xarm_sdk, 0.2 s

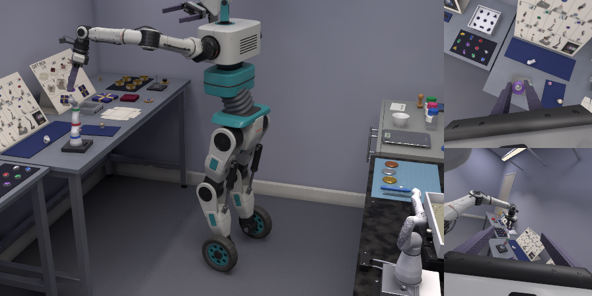R 322 87 543, 28 96 -7, 94 -26 21, 128. L 471 672 295, 25 24 -94, 72 -69 1, 33. Base. Camera -1414 2386 1041, 49 -78 -39, -85 -53 0
right.set_servo_cartesian([322.4, 87.5, 543.4, 108.1, -77.0, 145.8])
right.set_gripper_position(850)
left.set_servo_cartesian([470.6, 672.4, 295.0, 179.1, -20.1, 46.5])
left.set_gripper_position(219)
base.move(0.0, 0.0, 0.0)

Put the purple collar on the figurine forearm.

right.set_servo_cartesian([321.7, 87.7, 543.8, 108.0, -77.0, 145.9])
left.set_servo_cartesian([470.2, 675.5, 285.3, 179.9, -20.0, 46.5])
left.set_gripper_position(153)
